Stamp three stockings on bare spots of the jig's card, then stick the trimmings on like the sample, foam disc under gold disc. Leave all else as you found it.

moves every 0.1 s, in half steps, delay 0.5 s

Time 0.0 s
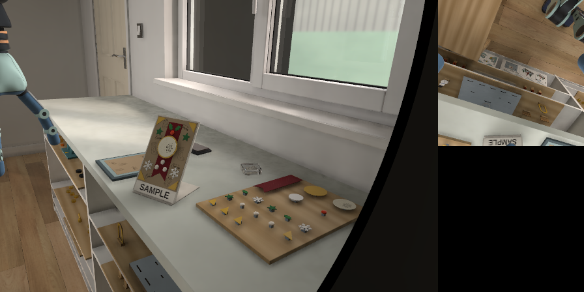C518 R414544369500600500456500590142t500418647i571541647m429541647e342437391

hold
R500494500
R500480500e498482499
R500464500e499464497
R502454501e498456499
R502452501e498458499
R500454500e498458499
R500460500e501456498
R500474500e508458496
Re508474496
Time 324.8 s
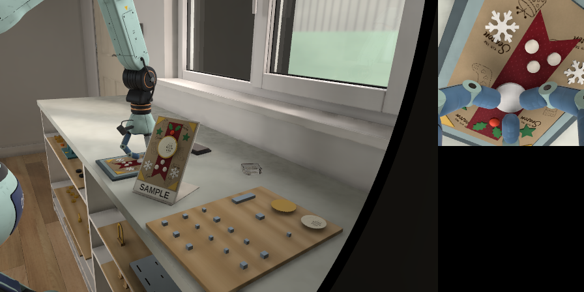C518 R443589483500600500442500582021t500480632i515509632m484509632e421449449

Rt500498501
R499512497i503501502m498501502
Rt500498502
Rt500497503
Ri504501503m498501503
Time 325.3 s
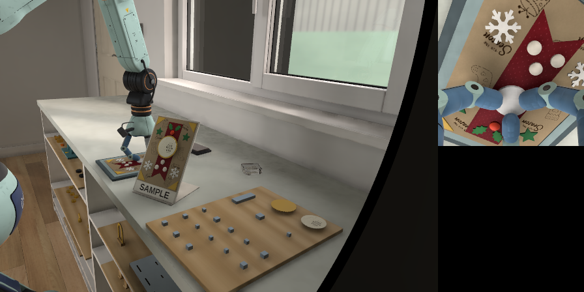C518 R443591483500600500442500582020t500482632i515509632m485509632e422451450

hold
Rm497501503
R501504498t500483503i517508503m485508503
R503490499t500474508i527514510m475514510
R512470502t500469509i528515510m473515510
R528448510t500488506i512508506m488507506
R549452522t500502501i498500500m501500500
R575478533t500508499i492496498m507496498
R591494531t500506499
R596496517t500502499
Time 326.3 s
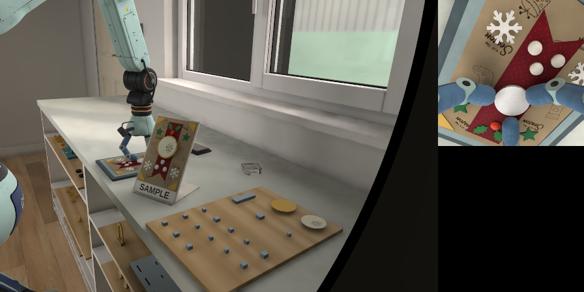C518 R443590483500600500442500582045t500469635i527515635m474515635e422450449

R597494503i498499500
R598496488
R598498476
R596502464501498498500
R592502452
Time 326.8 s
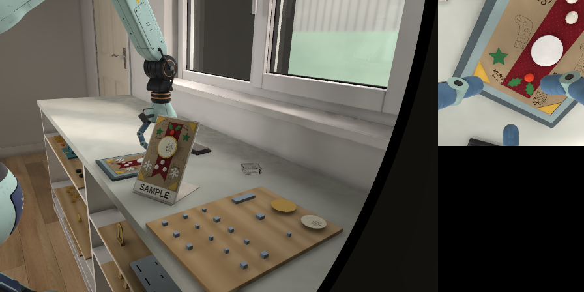C518 R459581489500600500442500582063t500461640i535520640m466520640e425451447

R586500444
R581498435
R576498432
R573496428
R567500426
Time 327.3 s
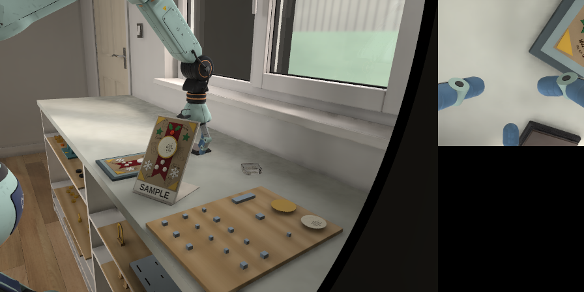C518 R486580485500600500442500581060t500462640i533519639m467519639e437460443

R562500422
R560498417500498500500
R554498415
R550498414
R550498409
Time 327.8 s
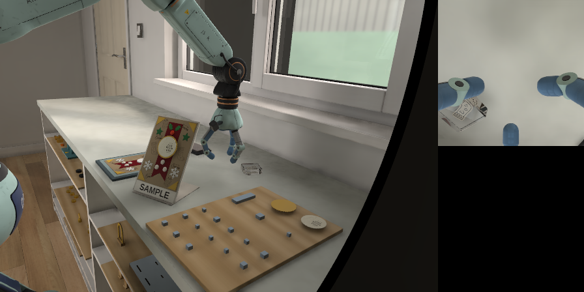C518 R509580467500600500442500581060t500462640i533519639m467519639e447465433

R548498407
R545498410
R541498421
R535498432
R529498442
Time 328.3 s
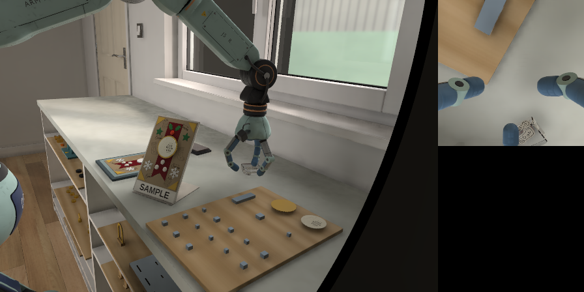C518 R524579444500600500441499581060t500462640i533519639m467519639e455469422

R520500456
R513500475
R507500486
hold
hold
